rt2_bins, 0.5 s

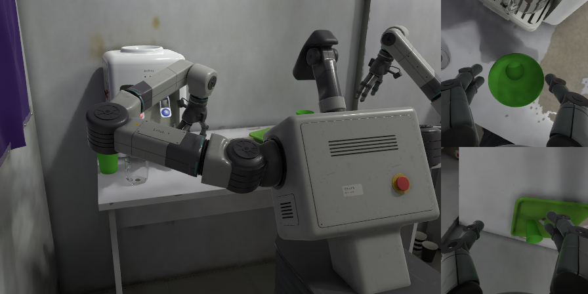R 657 -430 204, 28 17 -95, -51 86 0, 105, tips 0 -62 146, 12 61 147, -12 61 147. L 606 294 86, 25 15 -96, 51 -86 0, 105, tips 0 61 145, 12 -61 147, -12 -61 147. Camera -641 560 515, 90 -27 -33, -29 -96 1

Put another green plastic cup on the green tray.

0 128 128 128 128 128 128 41 128 128 128 128 128 128 128 128 128 128 128 128 128 128 128 97 128 116 128 128 140 128 128 139 128
